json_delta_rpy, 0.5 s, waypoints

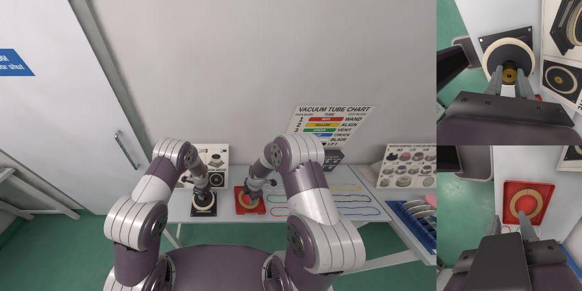R 380 -159 1011, 0 0 -100, 96 26 0, 42. L 422 88 961, 0 0 -100, 94 -35 0, 29. Base. Camera 25 0 1713, 73 1 -69, 1 -100 0

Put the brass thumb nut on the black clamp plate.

{"right": {"position": {"x": 0.3, "y": 0.9, "z": 0.0}, "rotation": {"roll": -0.4, "pitch": -0.2, "yaw": 0.8}}, "left": {"position": {"x": 0.1, "y": 0.7, "z": -1.7}, "rotation": {"roll": -0.1, "pitch": 0.0, "yaw": -61.5}, "grip": 0.20}, "base": {"forward": -0.3, "left": -0.3, "turn_left": 0.0}}
